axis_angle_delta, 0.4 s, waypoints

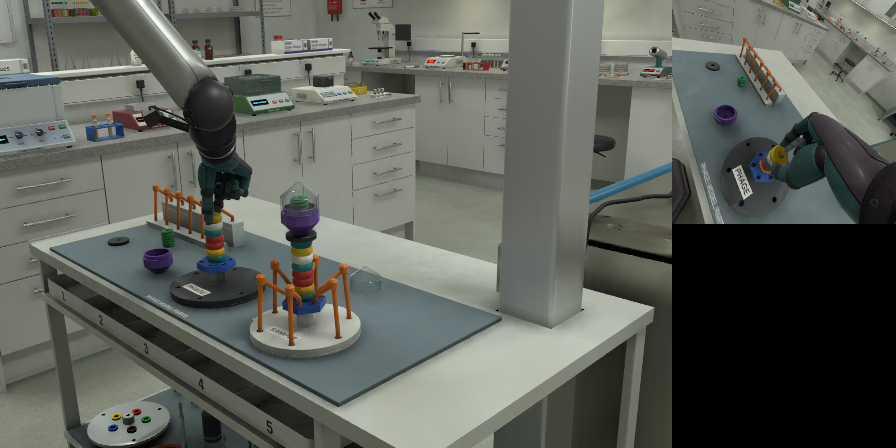R 483 -230 154, -10 14 -98, 80 60 0, 15, tips 15 26 124, 15 68 126, 7 44 68, -10 42 61, -21 41 55. Base. Camera -159 -1251 486, 64 71 -29, 73 -68 -3

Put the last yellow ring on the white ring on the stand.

position: 0.0 0.0 -0.2; rotation: -0.82 -0.29 -0.49 0.1; gripper: 0.0; thumb: 0.0 0.4 -0.1; index: 0.0 -0.4 -0.1; middle: 0.0 0.0 0.0; ring: 0.0 0.0 0.0; little: 0.0 0.0 0.0
base: 0.0 0.0 0.0
